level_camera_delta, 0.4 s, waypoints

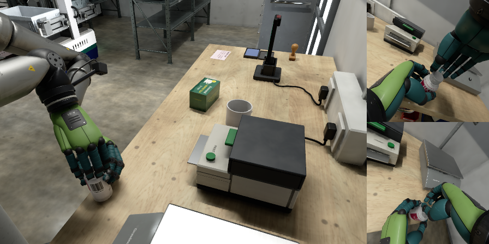R -191 396 388, 1 100 0, 65 -1 -76, 6, tips 24 45 119, 21 65 125, 4 65 125, -12 65 122, -28 67 109. L -200 441 387, 10 40 -91, -100 4 -9, 36, tips 15 -18 124, 23 -68 125, 5 -71 125, -12 -71 121, -28 -67 109. Camera 502, -1 59 81, 100 1 0

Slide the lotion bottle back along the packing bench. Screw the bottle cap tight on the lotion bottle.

R496503502500499501536t482463505i500503501m500503500r500504500l500504500 L503506499501499501486t505452480i497522492m499513497r501505499l500500500
